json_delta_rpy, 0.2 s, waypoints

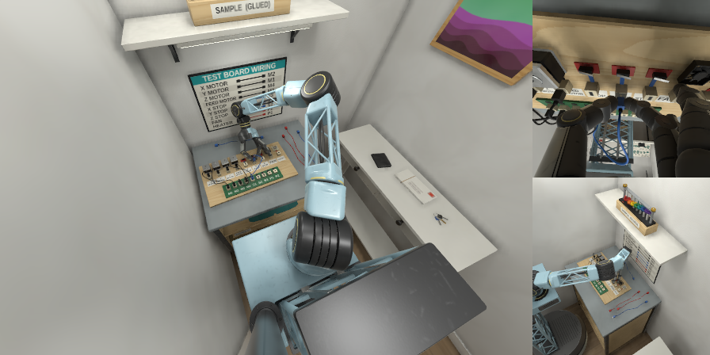R 667 -3 62, -57 0 -82, 4 -100 -3, 8, tips 0 -17 175, 30 95 177, 0 14 178, -30 94 176. Base. Camera 4 178 900, 50 -20 -84, -37 -93 0

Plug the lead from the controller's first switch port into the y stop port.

{"arm": {"position": {"x": 0.1, "y": 0.0, "z": -2.2}, "rotation": {"roll": 0.2, "pitch": 0.0, "yaw": 0.1}, "grip": 0.00, "thumb": {"thumb_x": 0.0, "thumb_y": -1.0, "thumb_z": 0.0}, "index": {"index_x": 0.0, "index_y": -0.2, "index_z": 0.1}, "middle": {"middle_x": 0.0, "middle_y": 0.0, "middle_z": 1.0}, "ring": {"ring_x": 0.0, "ring_y": -1.0, "ring_z": 0.0}}, "base": {"forward": 0.1, "left": -0.1, "turn_left": 0.0}}
